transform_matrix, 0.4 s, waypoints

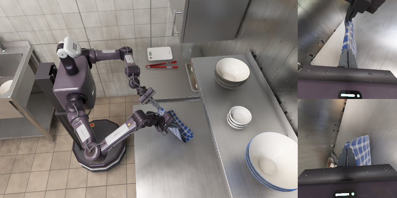R 652 -335 1087, 75 10 -65, -57 -41 -72, 3. L 560 -191 1088, 66 -57 -49, -75 -47 -47, 2. Camera 463 -913 2172, 3 59 -81, 100 -8 -2
right matrix: 0.336 -0.569 0.751 0.652 -0.909 -0.405 0.099 -0.335 0.248 -0.716 -0.653 1.087; gripper: 0.003
left matrix: -0.040 -0.751 0.660 0.560 -0.676 -0.466 -0.571 -0.191 0.736 -0.469 -0.489 1.088; gripper: 0.002

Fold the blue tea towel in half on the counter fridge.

right matrix: 0.346 -0.615 0.709 0.611 -0.900 -0.431 0.066 -0.364 0.265 -0.661 -0.702 1.036; gripper: 0.006
left matrix: -0.021 -0.761 0.648 0.518 -0.663 -0.475 -0.579 -0.220 0.749 -0.442 -0.495 1.037; gripper: 0.000
